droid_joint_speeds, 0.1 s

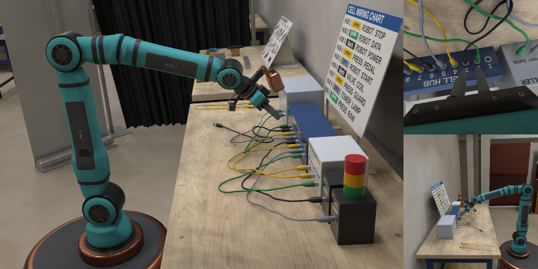R joints -3 -7 113 13 31 -18, 727 60 108, 67 15 -73, -22 98 0, 22. Base. Camera 674 -1350 608, -14 92 -37, 99 12 -8

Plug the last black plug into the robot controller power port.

[0.09, -0.03, -0.07, 0.63, 0.43, -1.06, 0.80, 0.000, 0.000, 0.00]
